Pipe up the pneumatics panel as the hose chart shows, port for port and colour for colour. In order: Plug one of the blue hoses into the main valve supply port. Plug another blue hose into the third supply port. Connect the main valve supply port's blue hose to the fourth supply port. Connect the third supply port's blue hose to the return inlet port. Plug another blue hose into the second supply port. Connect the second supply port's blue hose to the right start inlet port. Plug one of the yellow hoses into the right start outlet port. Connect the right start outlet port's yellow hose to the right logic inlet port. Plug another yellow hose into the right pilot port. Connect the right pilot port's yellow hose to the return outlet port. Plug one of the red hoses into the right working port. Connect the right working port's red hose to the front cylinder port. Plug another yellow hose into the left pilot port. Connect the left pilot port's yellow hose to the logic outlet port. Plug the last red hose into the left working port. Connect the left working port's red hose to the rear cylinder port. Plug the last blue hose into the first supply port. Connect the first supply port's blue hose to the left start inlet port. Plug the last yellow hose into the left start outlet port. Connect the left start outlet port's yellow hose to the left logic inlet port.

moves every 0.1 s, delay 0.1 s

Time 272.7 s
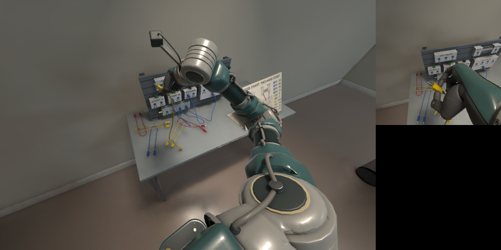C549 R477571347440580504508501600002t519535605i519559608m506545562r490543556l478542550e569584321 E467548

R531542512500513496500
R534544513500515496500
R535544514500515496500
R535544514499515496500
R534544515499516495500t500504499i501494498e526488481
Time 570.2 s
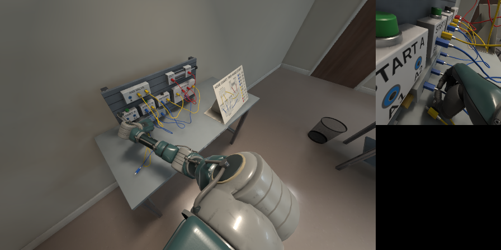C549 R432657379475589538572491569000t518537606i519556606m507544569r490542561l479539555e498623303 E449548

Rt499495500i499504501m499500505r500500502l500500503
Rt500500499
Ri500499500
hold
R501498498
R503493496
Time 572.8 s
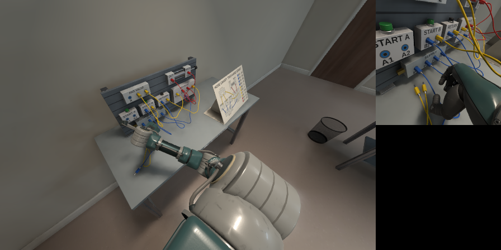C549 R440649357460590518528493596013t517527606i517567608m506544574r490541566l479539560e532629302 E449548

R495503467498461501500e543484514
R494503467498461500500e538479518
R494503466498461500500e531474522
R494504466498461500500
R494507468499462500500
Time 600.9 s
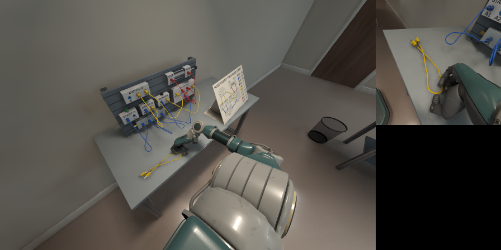C549 R488671338495593463401500515012t518527607i517566608m507543571r490541563l479539559e572613299 E449548

R496467495r500500502
R495470494500500500500
R497482495
R499493498
hold
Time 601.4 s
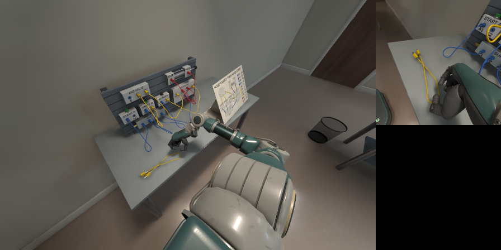C549 R486656337495593463401500515012t518527607i517566608m507543574r490541566l479539559e576608302 E449548

hold
R496493498500507500500
R491486497500515500500
R483482495500522499500
R476481494500526499500e499508490
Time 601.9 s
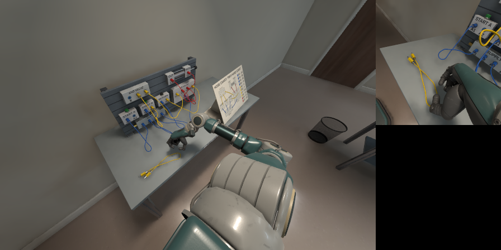C549 R482652336488593465406501533013t518527607i517566608m507543574r490541566l479539559e577608299 E449548

R468478493500530500500e491516490
R462476492500533500500e481524491
R459475491500535500500e467532492
R457474492500537500500e452538493
R458474492500537500500e439537495
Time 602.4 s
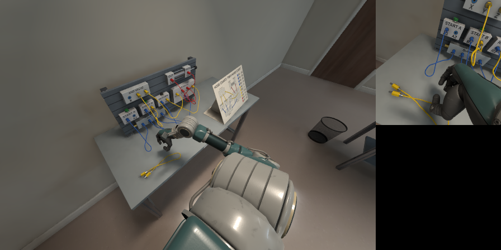C549 R462639333471593477441501581013t518527607i517566608m507543574r490541566l479539559e564622295 E449548

R460474493501536500500e430532497
R464477493501532500500
R469481494500528500500
R477486495500524499500
R484490495500519499500
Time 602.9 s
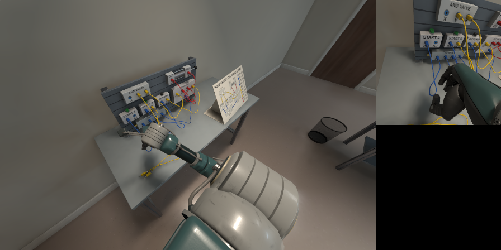C549 R445628331463593497493500600013t518527607i517566608m507543574r490541566l479539559e530633293 E449548

R492494496500511499500
hold
hold
hold
Re503498504
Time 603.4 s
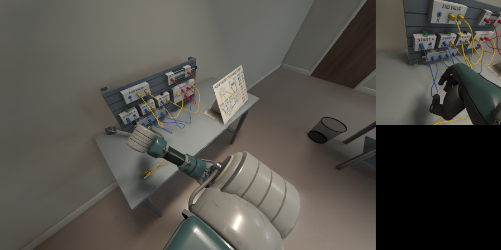C549 R443627330463593501503500600013t518527607i517566608m507543574r490541566l479539559e524634292 E449548

Re508493514
Re514488525
Re515484530
R500499499e515481530
Re513480529
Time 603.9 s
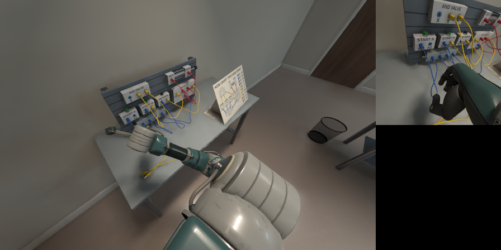C549 R443627330463593501503500600013t518527607i517566608m507543574r490541566l479539559e528629301 E449548

Re509486519
R500500498500500500500
hold
hold
hold
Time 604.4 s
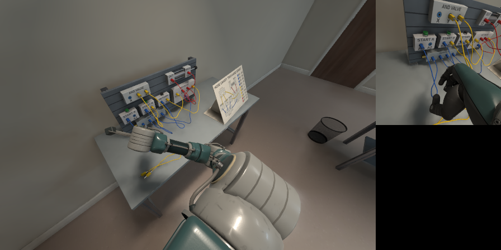C549 R442627330463593501503500600013t518527607i517566608m507543574r490541566l479539559e531624309 E449548

R502504494500495501500t500499500i500501500
R504512489500489502500
R507526483500487503500
R508538478500487503500e542499487
R508546475500488502500e542497486
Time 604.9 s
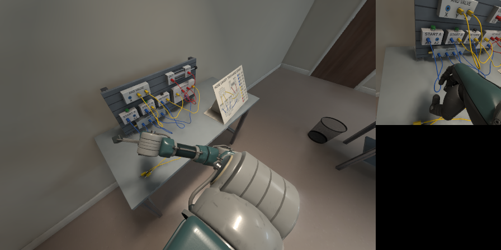C549 R444635325461592495488500599014t518527607i517567608m507543574r490541566l479539559e540624307 E449548

R508547475500488502500
R507544478500489503500
R506539482500490502500
R504533488499492502500
R502528492499493501500
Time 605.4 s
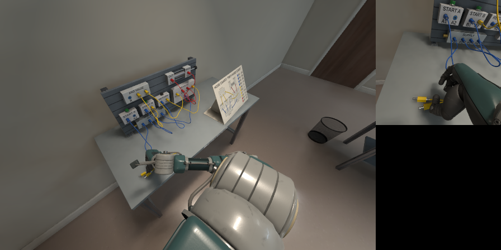C549 R447658314460591487468500595014t518526607i517567608m507543574r490541566l479539559e557623299 E449548

R501517496500496501500
hold
hold
hold
hold
R492505496500498500500e494502503
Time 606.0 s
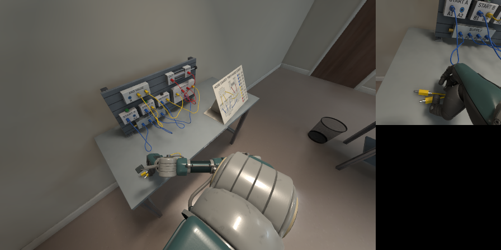C549 R448664313459590484463500593014t518526607i517567608m507543574r490541566l479539559e560622298 E449548

R484512493500496500500e486506502
R480515493500496500500
R482514493500496500500
R489512496
R496512500
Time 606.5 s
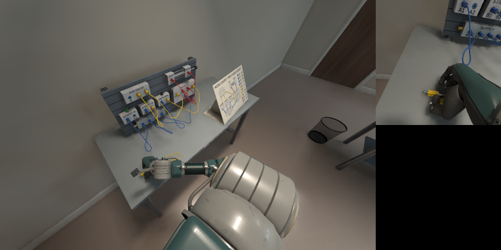C549 R441669310460590482458500591014t518526607i517567608m507543574r490541566l479539559e554625297 E449548

R496508509
R492505516
R491503519
R492504516
R497505508t499500499
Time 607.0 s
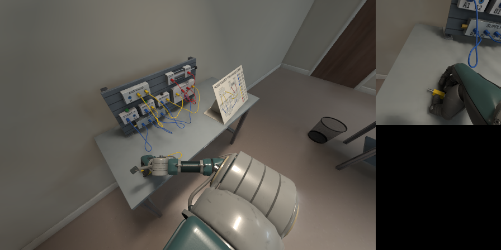C549 R437673316460590481458500591014t518526607i517567608m507543574r490541566l479539559e550626299 E449548

R500505500
R502503496t499500500
R501502497
hold
Ri499501500
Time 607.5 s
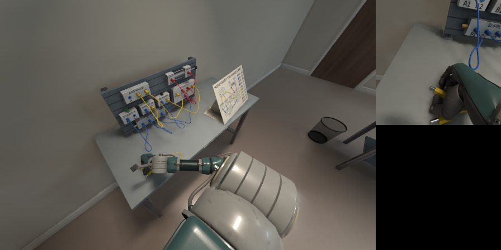C549 R436675318460590482458500591014t517527606i518567608m507543574r490541566l479539559e549626299 E449548

R501501498500501499500
R501499498500505500500
R502496498500509500500e499506491
R504496497500514500500m499500500e497509484
R505498497501517500500
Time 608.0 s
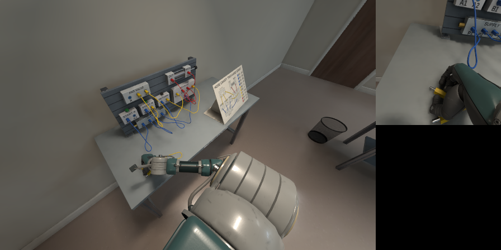C549 R437674318459590485466500594014t517526607i517568608m507543574r490541566l479539559e548629295 E449548

R504503497501515500500i500499500
R502505498500511500500
R501504499500506499500
hold
Rm501500501r500499500
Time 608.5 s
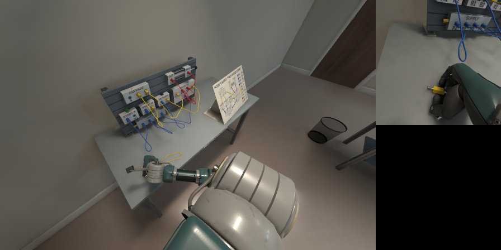C549 R438675318457590494486500599014t517526606i517567608m506543574r490541566l479539559e546633288 E449548

hold
Rt500503500i500497500
Rt500505500i500495500
hold
Ri501495500
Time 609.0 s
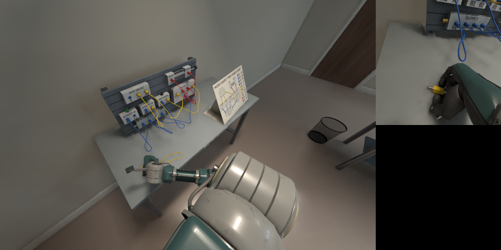C549 R438675318457590494486500599010t518529606i518564608m507543574r490540566l479539559e546633288 E449548

Rt500502500i501495500
Rt500502500i501495500
Rt500503500i500495500
Rt500501499i500498499m499500500
Rt500506497i501493497m500500498r500501498l500500498
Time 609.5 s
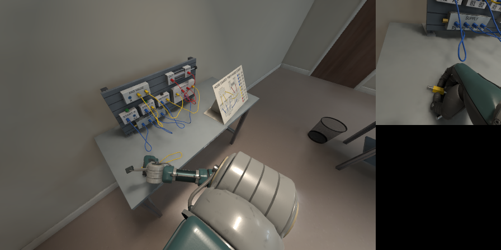C549 R438675318457590494486500599005t518531606i518559608m507543574r490540566l479539559e546633288 E449548

Rt501511495i502490494m500500497r500500497
R500502498i502489495m500500497r500500497l501500497
Rt501510496m500500497r500500497
Rm500500497r500500497l501501498
Rt501510496m500500497r500500497l501501498
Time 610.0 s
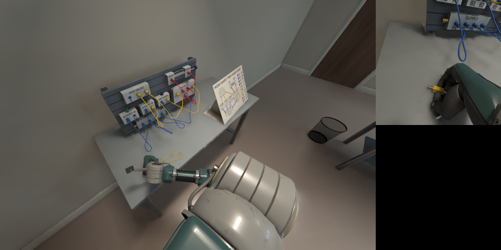C549 R438675318457590494486500599002t518533606i518558607m506543570r490540562l479539556e546633288 E449548

Rt501511495m500500497r500500497l500500498
Rt501513494i503487493m500500497l500500498
Rt502519489i504481488m500500497r500501498l500500498
Rt502520489m500500497r500501498l500501498
Ri504481488m500501498
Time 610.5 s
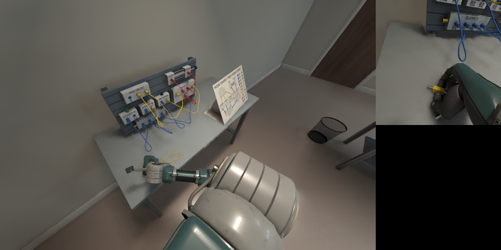C549 R438675318457590494486500599002t518534606i518557607m507543565r491540558l479540553e546633288 E449548

Rt502520488r499501498l500501499
hold
hold
R502493496499502500500t501518490i503483490m500501499r500502499l500501499
R506483493498505500500t501516491i503484491
R512472490498509501500t502514492i503486492
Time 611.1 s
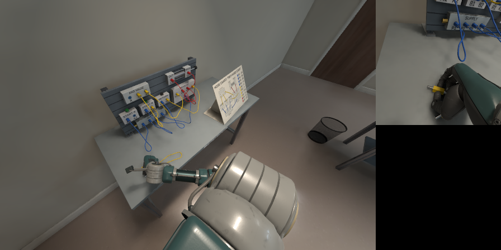C549 R439674318457590494487500599002t518534606i519557608m507545563r490542556l478542551e546633288 E449548

R519465491498512500500t501513493e506501491
R528460496497517500500i503487492e507501491
R534458504497522501500t501512494i503488493e505502491
R535457513496524501500
R532455520496525501500
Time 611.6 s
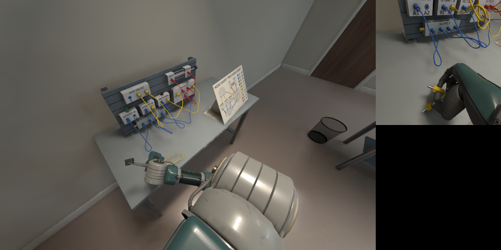C549 R452653317455589503518506598002t518534606i518557608m507545563r490543556l478542551e548634282 E449548

R526455527497525501500
R518456531497525502500t501511494i502489493e467503514
R503461536497522502500e454500522
R488467541498518501500e435502512
R473476543499514501500e430499509
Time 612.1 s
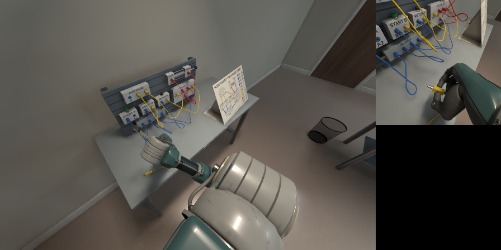C549 R461633332455588515554513583002t518534606i518557608m507545563r490543556l478542551e535636286 E449548

R464485542499511501500
R461493543500509501500
R461501543500507501500
R463507539500504501500
R466510535500503501500e475484516
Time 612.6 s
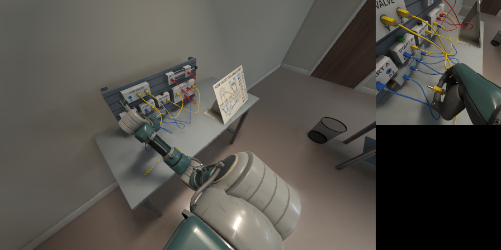C549 R444627355458588521569516571002t518534606i518557608m507545563r490543556l478542551e505631293 E449548

R472511530e481486515
R477510525501502501500e483487512
R481508519i502488493
R485506514
R491503508
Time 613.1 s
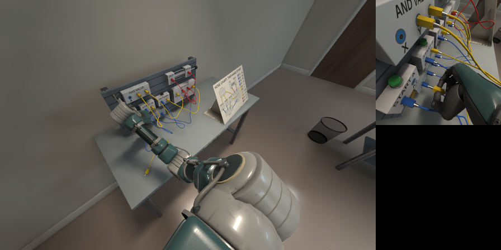C549 R430633370458588523571517568002t518534606i518557608m507545563r490543556l478542551e494624299 E449548

hold
hold
hold
hold
hold
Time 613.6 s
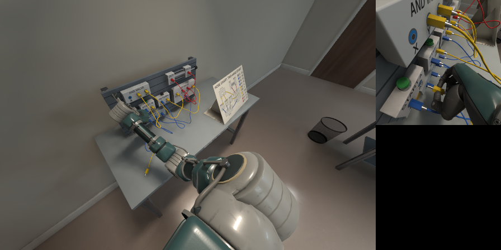C549 R428634372458588523571516568002t518534606i518557608m507545563r490543556l478542551e493622300 E449548

R496500504499500500500
R492501508498500499500
R492500507
R495499503
R498499501
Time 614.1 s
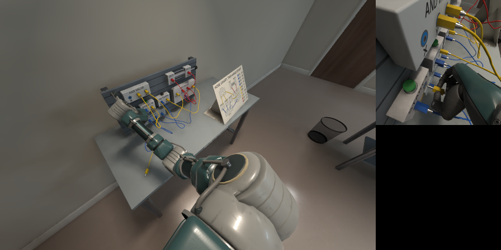C549 R425634375458588521571517568002t518534606i518557608m507545563r490543556l478542551e490620302 E449548

R499498500
R499499500
R499499500
R498499501
hold
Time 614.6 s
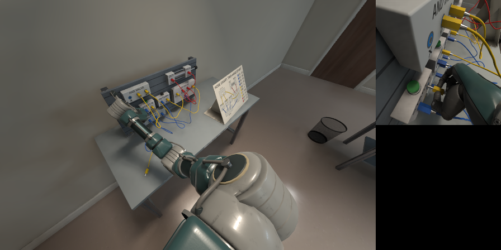C549 R424634376458588521571517568002t518534606i518557608m507545563r490543556l478542551e489619303 E449548

R499499500
hold
hold
R499498500t501514493i503486492
R498498501t502518490i504482489
R497498502t502519489i504482488
